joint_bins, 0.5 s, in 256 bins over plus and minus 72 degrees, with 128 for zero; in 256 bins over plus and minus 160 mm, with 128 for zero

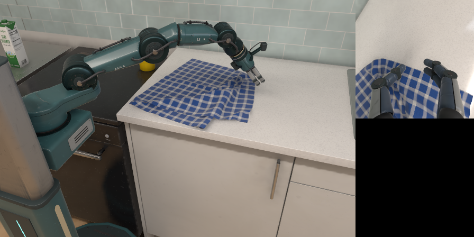R joints 26 30 67 30 5 45 95, 530 -553 150, 39 -48 -79, -87 -48 -13, 34, tips 0 -25 122, 10 23 123, -10 24 123. Torso joints 694. Camera -503 -665 699, 75 31 -58, 36 -93 -4

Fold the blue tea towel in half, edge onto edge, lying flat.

141 119 123 129 114 160 153 82 128 128 128 128 128 128 128 128 128 128
